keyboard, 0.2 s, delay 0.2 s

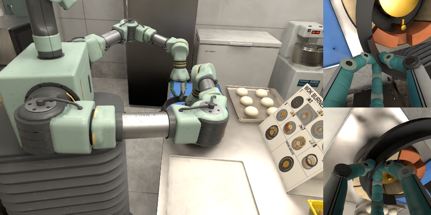R 150 544 770, -3 98 21, -13 -21 97, 0, tips 0 -11 146, 5 4 146, -5 3 145. L 108 547 979, 5 98 -20, 26 -21 -94, 0, tips 0 12 146, 5 -3 145, -5 -3 145. Base. Camera 688, 2 53 85, 100 -3 0

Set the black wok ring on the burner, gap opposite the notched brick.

R> z22 L> z22 B -10 42 -4.6
